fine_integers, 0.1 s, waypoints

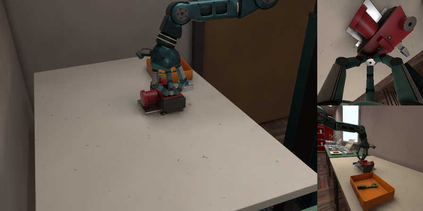R 505 -10 84, -16 -4 -99, -95 -25 17, 18, tips 0 -17 151, 15 8 151, -15 9 151. Base. Camera 782 850 535, -23 -84 -49, -96 28 -3
50520,-1008,8350,23747,-18384,-1559,1782,0,-1698,15081,1458,842,15125,-1544,891,15119,0,0,0

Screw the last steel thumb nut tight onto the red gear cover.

50391,-961,8452,23742,-18299,-1569,407,0,-1376,14916,948,536,14916,-1036,587,14911,67,0,5
